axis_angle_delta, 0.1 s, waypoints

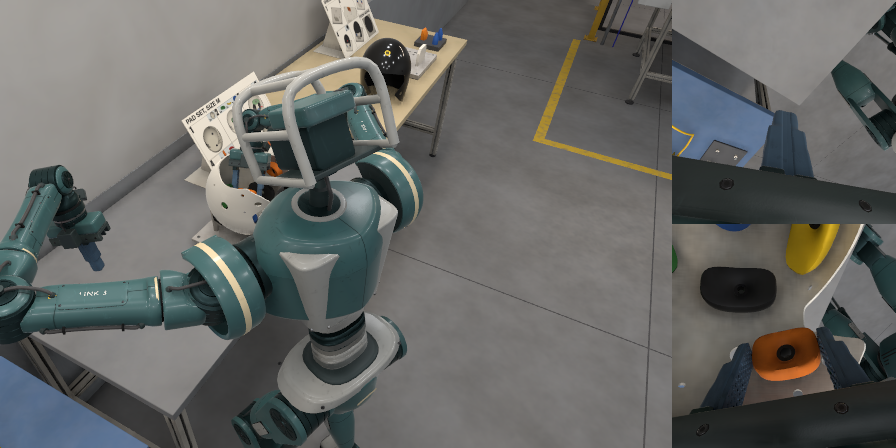R 495 -141 217, -30 40 -87, -79 -62 -1, 61. L 390 323 320, -25 -6 -97, -68 -70 22, 0. Base. Camera -488 473 1151, 52 -52 -68, -68 -73 4

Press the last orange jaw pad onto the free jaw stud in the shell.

right position: -0.5 0.7 0.0; rotation: 0.73 0.44 0.52 0.1; gripper: 5.1
left position: 0.0 0.0 0.0; rotation: -0.45 0.44 -0.78 0.4
base: 0.0 0.0 0.0
